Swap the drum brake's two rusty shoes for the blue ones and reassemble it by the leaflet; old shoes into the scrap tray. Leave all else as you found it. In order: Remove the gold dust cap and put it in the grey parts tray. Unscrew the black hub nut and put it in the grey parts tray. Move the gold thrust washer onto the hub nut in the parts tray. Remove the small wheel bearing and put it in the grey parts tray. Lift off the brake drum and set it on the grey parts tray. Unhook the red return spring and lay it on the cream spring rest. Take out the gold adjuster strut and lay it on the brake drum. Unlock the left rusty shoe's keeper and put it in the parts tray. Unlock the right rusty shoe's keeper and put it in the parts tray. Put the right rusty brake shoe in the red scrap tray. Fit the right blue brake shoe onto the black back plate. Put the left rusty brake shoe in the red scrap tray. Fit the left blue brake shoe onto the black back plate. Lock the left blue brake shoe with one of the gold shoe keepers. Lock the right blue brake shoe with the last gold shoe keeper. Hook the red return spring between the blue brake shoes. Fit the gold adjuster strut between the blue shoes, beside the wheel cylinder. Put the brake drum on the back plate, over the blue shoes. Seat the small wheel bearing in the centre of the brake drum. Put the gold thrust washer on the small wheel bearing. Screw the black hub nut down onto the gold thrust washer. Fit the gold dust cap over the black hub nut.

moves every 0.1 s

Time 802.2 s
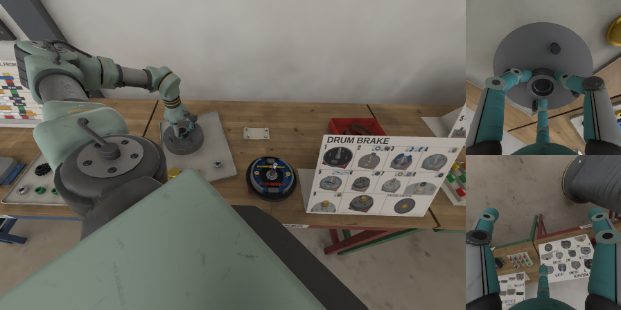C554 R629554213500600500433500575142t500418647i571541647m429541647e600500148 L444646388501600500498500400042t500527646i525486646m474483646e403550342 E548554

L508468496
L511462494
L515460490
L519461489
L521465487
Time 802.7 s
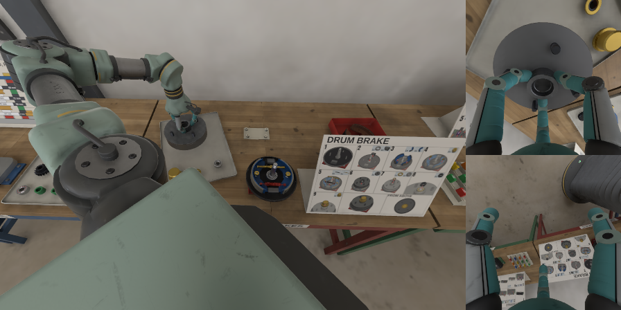C554 R629554213500600500433500575142t500418647i571541647m429541647e600500148 L450633386501600500498500400042t500527646i525486646m474483646e401549340 E548554

L523468486
L525471485
L526474484
L528477483
L529478482
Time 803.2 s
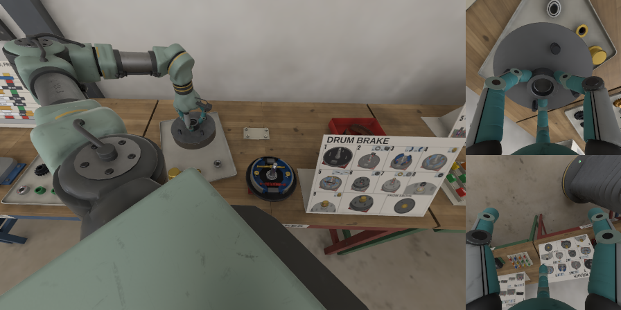C554 R629554213500600500433500575142t500418647i571541647m429541647e600500148 L461626380500600500498500400042t500527646i525486646m474483646e403549341 E548554

L529478481
L529477481
L528477481500500501500
L529477482
L528478482
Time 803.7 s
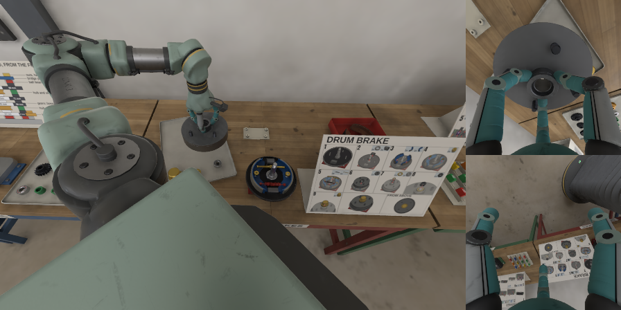C554 R628554213500600500433500575142t500418647i571541647m429541647e600500148 L473620373500600500498500400042t500527646i525486646m474483646e408549346 E548554

L528478482
L528480481
L529481482
L529484481
L529485480e525500516
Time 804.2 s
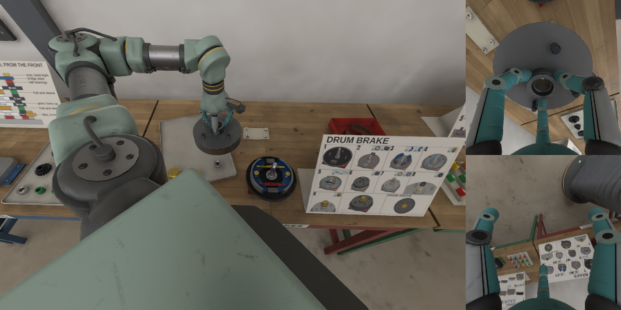C554 R628554213500600500433500575142t500418647i571541647m429541647e599500148 L485615365500600500498500400042t500527646i525486646m474483646e416550352 E548554

L530486480e527499516
L531487481e529499516
L531489481e530500516
L530491480e531501514
L529491480e532501514
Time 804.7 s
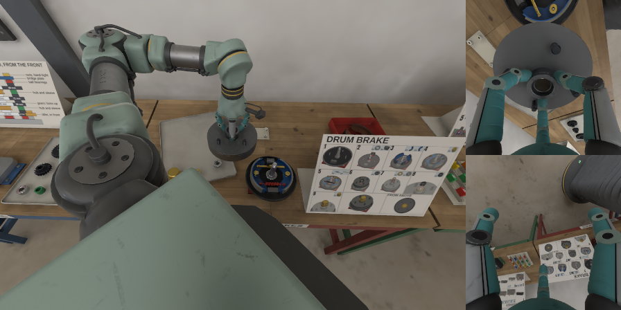C554 R628554213500600500433500575142t500418647i571541647m429541647e599500148 L499614358499600500498500400042t500527646i525486646m474483646e427551358 E548554

L529490480e533500513
L530490480e535501512
L530490479e537501511
L531490480e539500510
L531492480e539500509
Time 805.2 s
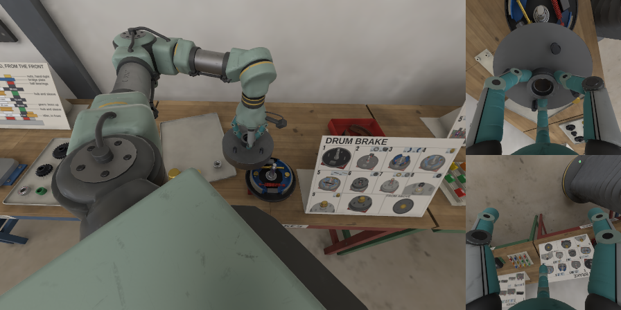C554 R628555213500600500433500575142t500418647i571541647m429541647e599500148 L512615350499600500498500400042t500527646i525486646m474483646e442553363 E548554

L530493480e538502508
L530491480e538501507
L530491480e539501505
L529491481e538500504
L530490481e539499502
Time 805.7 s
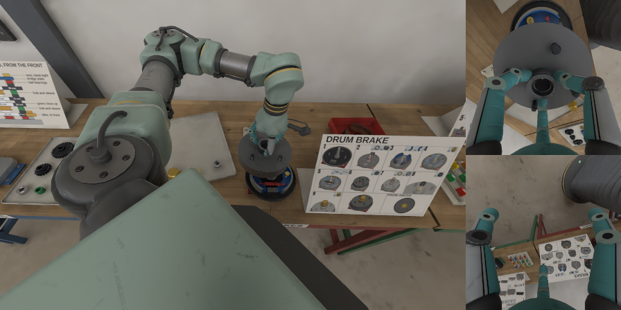C554 R628554213500600500433500575142t500418647i571541647m429541647e598499148 L525614342500600500498500400042t500527646i525486646m474483646e458554366 E548554

L529492482e537500501
L524491484500501500500e532499500
L519490490e526497499
L509492493e514498500
Le507496500
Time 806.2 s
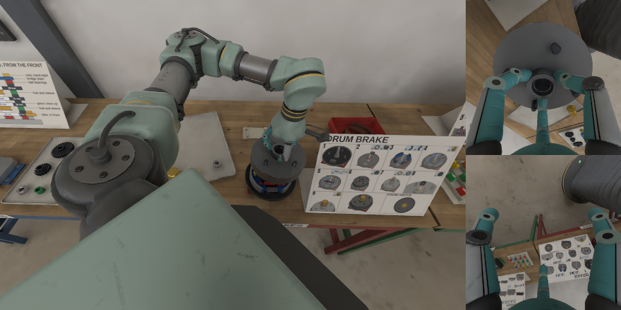C554 R628554213500600500433500575142t500418647i571541647m429541647e598499148 L534613337499600500497500400042t500527646i525486646m474483646e469554366 E548554

hold
hold
L499491499
hold
hold
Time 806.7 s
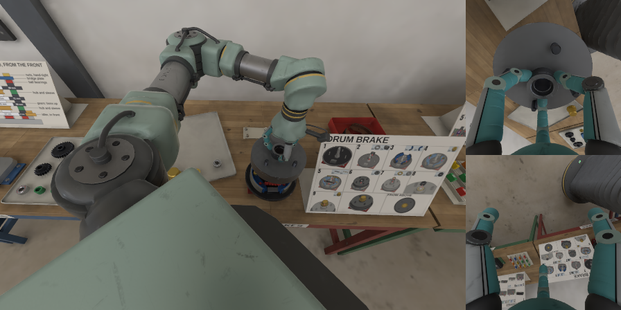C554 R628554213500600500433500575142t500418647i571541647m429541647e598499148 L534613337500600500497500400042t500527646i525486646m474483646e470554366 E548554

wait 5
L498491498
hold
hold
hold
hold
L498493499
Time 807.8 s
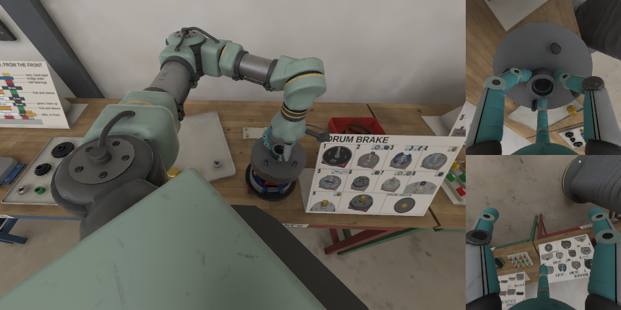C554 R628554213500600500433500575142t500418647i571541647m429541647e598499148 L534613337500600500497500400042t500527646i525486646m474483646e470554366 E548554

L497496499
L497498499
L497498499
L498497499
L499498499
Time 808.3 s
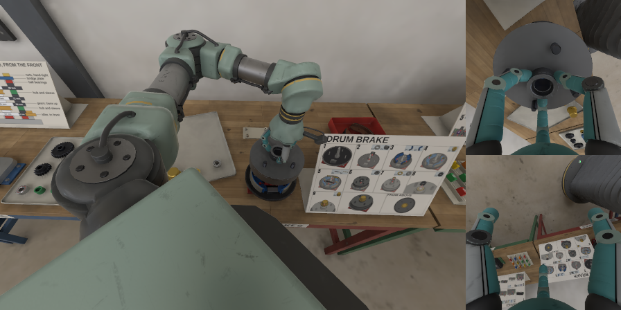C554 R628554213500600500433500575142t500418647i571541647m429541647e598499148 L533616338500600500497500400042t500527646i525486646m474483646e469556366 E548554

L499498499
L499498499
L499498498
L499498498
L499498498
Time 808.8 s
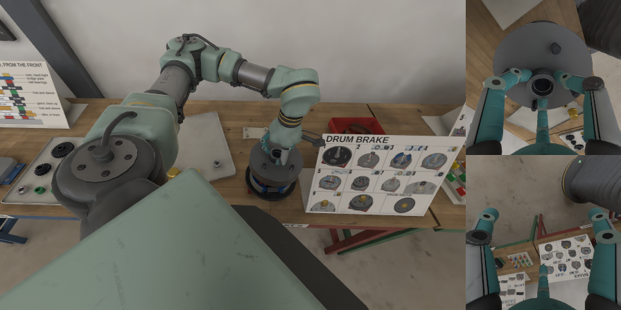C554 R628554213500600500433500575142t500418647i571541647m429541647e598499148 L533619338500600500497500400042t500527646i525486646m474483646e469557366 E548554

L499498498
L499498498
L499499498
L499499499
L499498499
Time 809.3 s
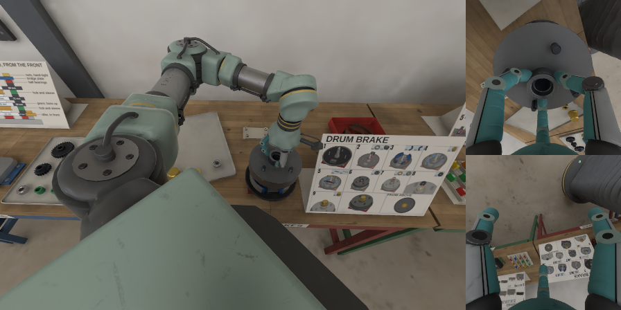C554 R628554213500600500433500575142t500418647i571541647m429541647e598499148 L533622338499600500497500400042t500527646i525486646m474483646e469559365 E548554

L499498499
L499498498
L499498498
L499498498
L499498499
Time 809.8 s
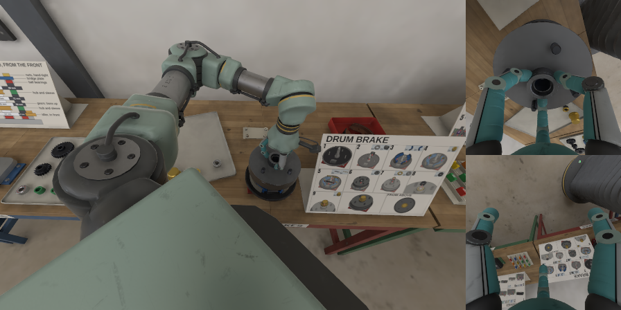C554 R628554213500600500433500575142t500418647i571541647m429541647e598499148 L533625338499600500497500400042t500527646i525486646m474483646e469561365 E548554

L499498499
L499498499
L499498498
L499498498
L499498498
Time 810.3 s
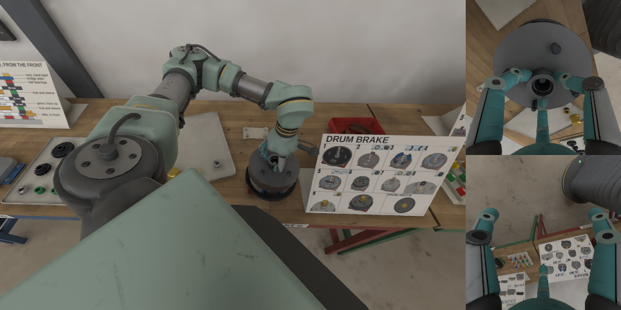C554 R628554213500600500433500575142t500418647i571541647m429541647e598499148 L533629338500600500497500400042t500527646i525486646m474483646e469563365 E548554

L499498498
L499498498
L499498498
L499498499
L499499499
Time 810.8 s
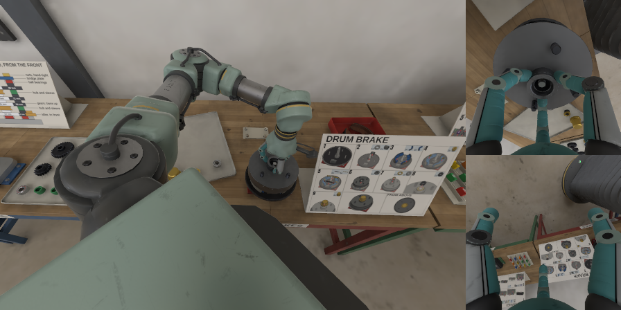C554 R628554213500600500433500575142t500418647i571541647m429541647e598499148 L533632338500600500497500400042t500527646i525486646m474483646e469564365 E548554

L499499499
hold
hold
hold
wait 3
L501491498
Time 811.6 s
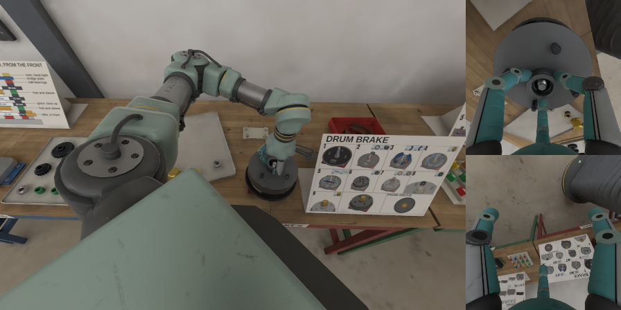C554 R628554213500600500433500575142t500418647i571541647m429541647e598499148 L533633338500600500497500400042t500527646i525486646m474483646e469565365 E548554

hold
hold
L500492499
L499494499
L499496499
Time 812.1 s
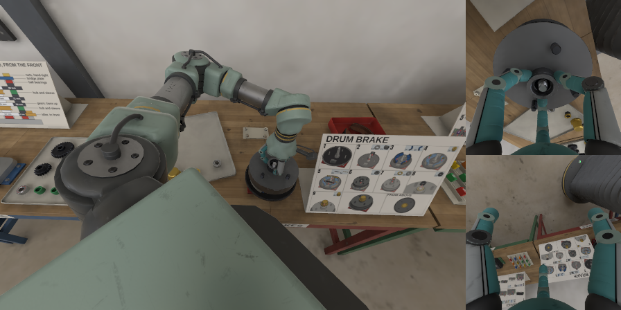C554 R628554213500600500433500575142t500418647i571541647m429541647e598499148 L534634338500600500497500400042t500527646i525486646m474483646e469565364 E548554

L499498498
L500497498
L500497499
L500497499
L499497499
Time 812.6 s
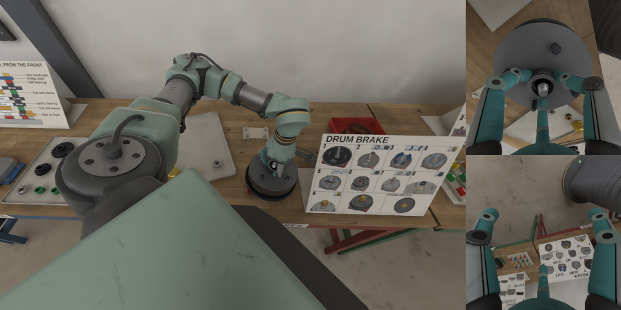C554 R628554213500600500433500575142t500418647i571541647m429541647e598499148 L534637338500600500497500400042t500527646i525486646m474483646e470567364 E548554

L499497498
L499497498
L499497498
L499497499
L499497499
